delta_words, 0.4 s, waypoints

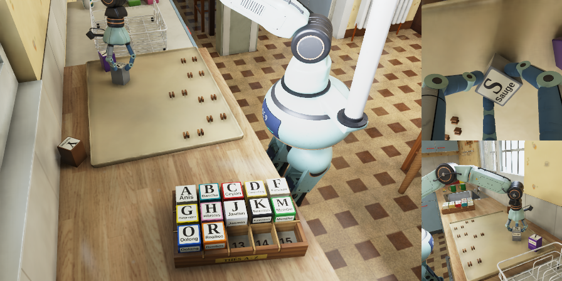R -348 687 1145, -8 97 -23, 30 24 92, 41, tips 0 -21 142, 30 11 145, -30 11 145. Base. Camera 764, 0 68 73, 100 0 0

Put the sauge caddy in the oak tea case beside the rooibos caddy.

R right 1 up 7 away 6 close 15t500514493i464486481m536487481 B500500500
